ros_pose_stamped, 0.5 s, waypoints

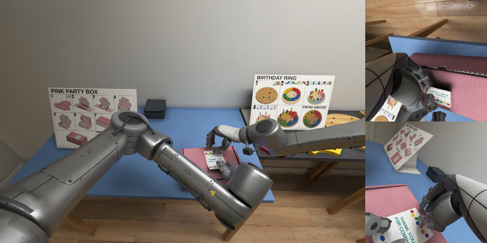R 557 -129 909, 4 31 -95, 72 65 24, 13, tips 16 36 134, 25 65 135, 7 65 136, -11 65 132. L 462 -148 916, 85 32 -42, 13 65 75, 16, tips 16 -35 134, 25 -67 135, 7 -67 135, -11 -67 131. Base. Head 0 41. Camera 139 -3 1428, 75 0 -66, 0 -100 0
right_pose: {position: {x: 0.5569, y: -0.1286, z: 0.9093}, orientation: {x: -0.388, y: -0.908, z: -0.154, w: 0.044}}
right_gripper: {position: 0.0131}
right_thumb: {thumb_x: 0.0161, thumb_y: 0.0357, thumb_z: 0.1341}
right_index: {index_x: 0.0252, index_y: 0.0651, index_z: 0.1354}
right_middle: {middle_x: 0.0067, middle_y: 0.0650, middle_z: 0.1357}
right_ring: {ring_x: -0.0111, ring_y: 0.0654, ring_z: 0.1317}
left_pose: {position: {x: 0.4622, y: -0.1479, z: 0.9156}, orientation: {x: 0.254, y: 0.803, z: 0.332, w: 0.424}}
left_gripper: {position: 0.0158}
left_thumb: {thumb_x: 0.0160, thumb_y: -0.0349, thumb_z: 0.1338}
left_index: {index_x: 0.0250, index_y: -0.0672, index_z: 0.1354}
left_middle: {middle_x: 0.0069, middle_y: -0.0666, middle_z: 0.1349}
left_ring: {ring_x: -0.0112, ring_y: -0.0668, ring_z: 0.1310}
base: {forward: 0.0000, left: 0.0000, turn_left: 0.000}
head: {pan: 0.001, tilt: 0.722}

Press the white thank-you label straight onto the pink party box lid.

right_pose: {position: {x: 0.5485, y: -0.1310, z: 0.9014}, orientation: {x: -0.385, y: -0.910, z: -0.143, w: 0.050}}
right_gripper: {position: 0.0134}
right_thumb: {thumb_x: 0.0158, thumb_y: 0.0351, thumb_z: 0.1348}
right_index: {index_x: 0.0252, index_y: 0.0652, index_z: 0.1354}
left_pose: {position: {x: 0.4607, y: -0.1479, z: 0.9129}, orientation: {x: 0.254, y: 0.804, z: 0.331, w: 0.424}}
left_thumb: {thumb_x: 0.0163, thumb_y: -0.0347, thumb_z: 0.1339}
left_middle: {middle_x: 0.0069, middle_y: -0.0664, middle_z: 0.1348}
left_ring: {ring_x: -0.0112, ring_y: -0.0667, ring_z: 0.1310}
